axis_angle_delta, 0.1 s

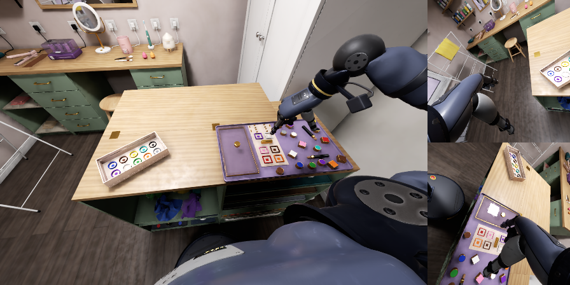R 324 -379 197, -9 -33 -94, 50 80 -33, 72, tips 15 -12 123, 15 105 124, 7 44 75, -10 40 67, -22 39 60. L 381 421 309, 0 0 -100, -97 -26 0, 96, tips 15 12 123, 21 -106 124, 4 -106 125, -13 -107 122, -28 -104 102. Camera 120 -28 535, 58 -23 -78, -37 -93 0

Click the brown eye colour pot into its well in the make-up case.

right position: -1.2 -0.5 -1.8; rotation: 0.81 0.13 0.57 3.5; gripper: 7.1; thumb: 0.0 0.0 0.0; index: 0.1 0.0 0.0; middle: 0.0 0.0 0.0; ring: 0.0 0.0 0.1; little: 0.0 0.0 0.0
left position: 0.0 0.0 0.0
